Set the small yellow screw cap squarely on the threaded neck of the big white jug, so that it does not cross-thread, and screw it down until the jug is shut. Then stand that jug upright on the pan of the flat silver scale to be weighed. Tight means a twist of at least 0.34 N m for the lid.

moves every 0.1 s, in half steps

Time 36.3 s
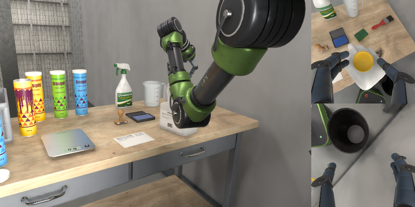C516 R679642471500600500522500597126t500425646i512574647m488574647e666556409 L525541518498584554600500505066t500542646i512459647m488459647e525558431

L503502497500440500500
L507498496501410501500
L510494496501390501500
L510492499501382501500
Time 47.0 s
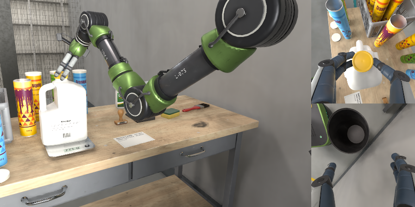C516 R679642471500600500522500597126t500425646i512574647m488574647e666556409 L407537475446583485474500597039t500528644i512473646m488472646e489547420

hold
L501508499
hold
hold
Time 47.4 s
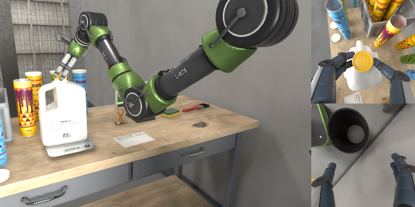C516 R679642471500600500522500597126t500425646i512574647m488574647e666555409 L407537475446583486474500597039t500528644i512473646m488472646e489547420

hold
L503494497500500500500
hold
hold
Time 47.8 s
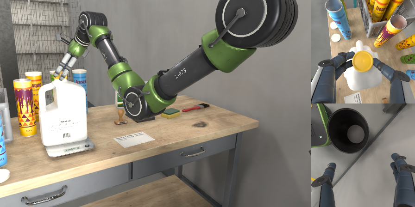C516 R679642471500600500522500597126t500425646i512574647m488574647e666555409 L407537475446583485475500597039t500528644i512473646m488472646e489547420

hold
hold
hold
L503492497
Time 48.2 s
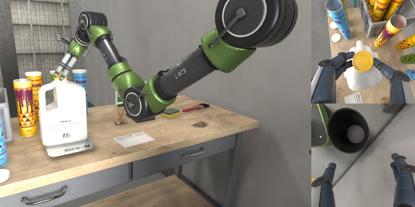C516 R679642471500600500522500597126t500425646i512574647m488574647e666556409 L407537475446583485474500597039t500528644i512473646m488472646e489547420

L503492497
hold
hold
hold
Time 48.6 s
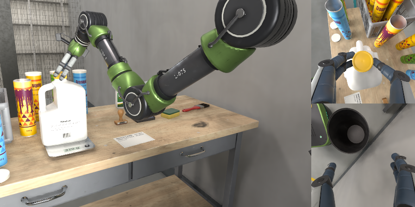C516 R679642471500600500522500597126t500425646i512574647m488574647e666556409 L407537475446583485474501597039t500528644i512473646m488472646e489546420

hold
hold
hold
L503496497t500480494i500518494m500519494
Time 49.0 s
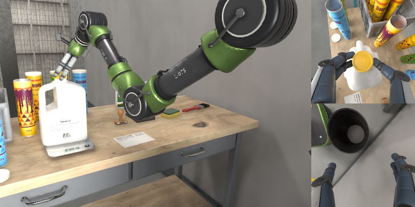C516 R679642471500600500522500597126t500425646i512574647m488574647e666556409 L407537475446583485474500597039t500528644i512473646m488472646e489547420

Lt500494499i500505499m500506499
Lt500501500i500499500m500499500
Lt500502500i500498500m500498500
Lt500502500i500497500m500497500
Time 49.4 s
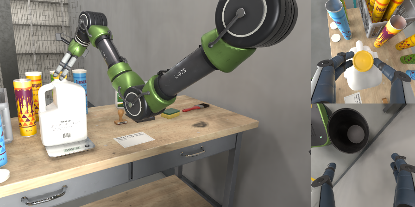C516 R679642471500600500522500597126t500425646i512574647m488574647e666556409 L407537475446583486474500597044t500531645i512471647m488470646e489547420

L503498497t500503500i500495500m500496500
Lt500513500i500486500m500488500
Lt500516500i500486500m500487500
Lt500511500
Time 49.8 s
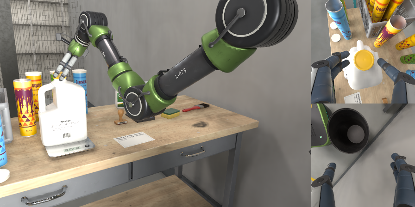C516 R679642471500600500522500597126t500425646i512574647m488574647e666556409 L407537475446583485475500597070t500545645i512458647m488459647e489547420

Lt500503500
L503498497
L504498499
L510492499500500497500
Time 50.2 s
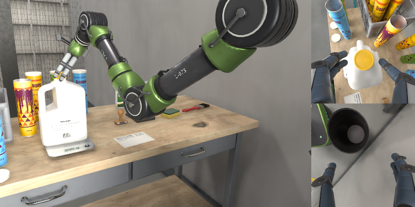C516 R679642471500600500522500597126t500425646i512574647m488574647e666556409 L407537475446583485475500597073t500546645i512456647m488456646e489547420

L518470501
L531446503
L550428507
L565422511
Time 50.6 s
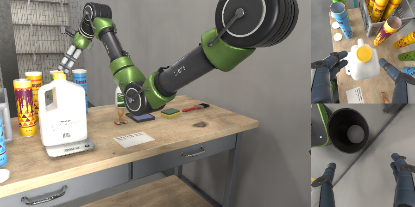C516 R679642471500600500522500597126t500425646i512574647m488574647e666556409 L411531476447583486475501597073t500546645i512456647m488456646e489544423

L571426514
L567438512
L550454510
L531470506
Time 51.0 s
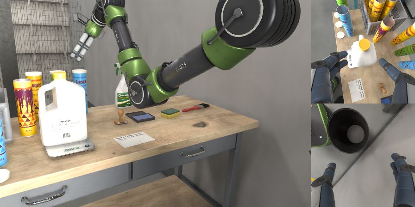C516 R679642471500600500522500597126t500425646i512574647m488574647e666556409 L423519479447583486475501597073t500546645i512456647m488456646e491540428

L517484503
hold
hold
hold
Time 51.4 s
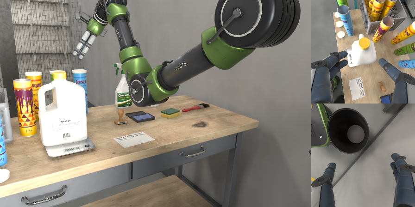C516 R679642471500600500522500597126t500425646i512574647m488574647e666556409 L424518479447583485475501597073t500546645i512456647m488456646e492539430

hold
hold
hold
L500498497
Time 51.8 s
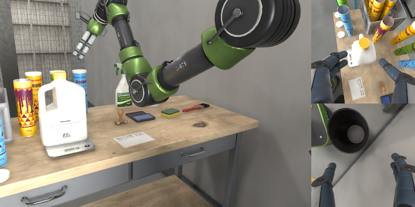C516 R679642471500600500522500597126t500425646i512574647m488574647e666556409 L424518479447583485475501597073t500546645i512456647m488456646e492539430

hold
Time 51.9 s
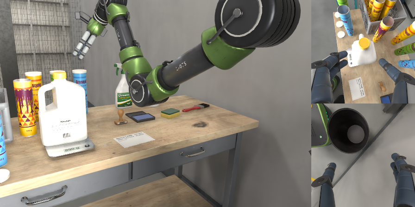C516 R679642471500600500522500597126t500425646i512574647m488574647e666556409 L424518479447583485475501597073t500546645i512456647m488456646e492539430

hold
hold
hold
hold
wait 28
done
